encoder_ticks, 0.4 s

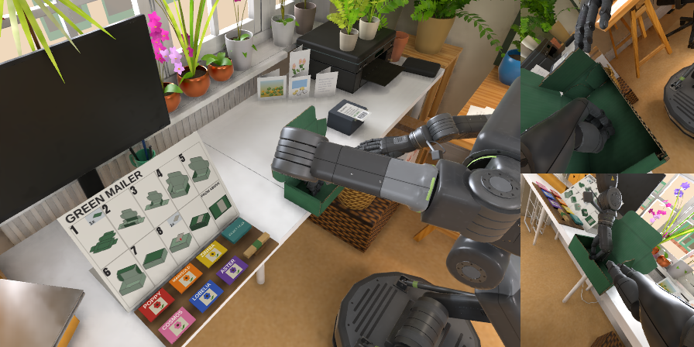R joints 3 50 -38 142 11 -60 35, 313 -131 811, 18 10 -98, 85 49 21, 30, tips 56 104 74, 27 143 97, 4 154 101, -17 145 97, -40 123 85. L joints 97 20 -136 85 -34 22 111, 452 46 749, 0 6 -100, 0 100 6, 0, tips 14 -56 117, 21 -48 122, 4 -51 122, -13 -59 122, -28 -61 109. Torso joints 273. Base. Camera 52 760 1609, 48 -54 -69, -76 -65 -2
2077,2620,1614,3667,2178,1361,2443,30,56,104,74,27,143,97,4,154,101,-17,145,97,-40,123,85,3150,2270,500,3014,1656,2303,3308,0,14,-56,117,21,-48,122,4,-51,122,-13,-59,122,-28,-61,109,273,0,0,2048

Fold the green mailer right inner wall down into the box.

2098,2560,1567,3652,2133,1328,2435,30,56,104,74,27,143,97,7,154,102,-18,145,98,-40,123,85,3151,2270,498,3013,1656,2306,3309,8,15,-35,125,22,-58,125,3,-58,126,-13,-63,123,-28,-60,109,269,0,0,2048
